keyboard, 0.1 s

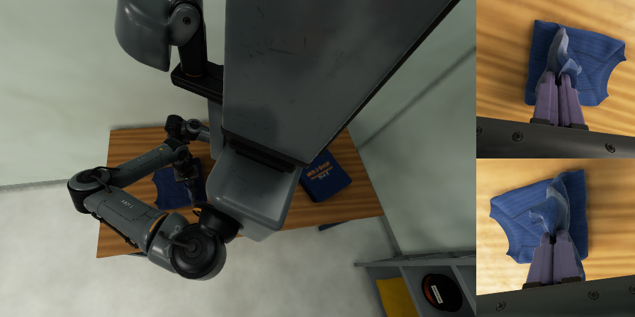R -205 1003 537, -1 100 0, 97 1 25, 5. L -149 1003 365, 0 100 0, -97 0 -25, 5. Base. Camera 1271, 7 89 44, 100 -8 0

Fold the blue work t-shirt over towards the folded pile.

R> d8 r3 w3 x5 L> d9 r3 w2 z2
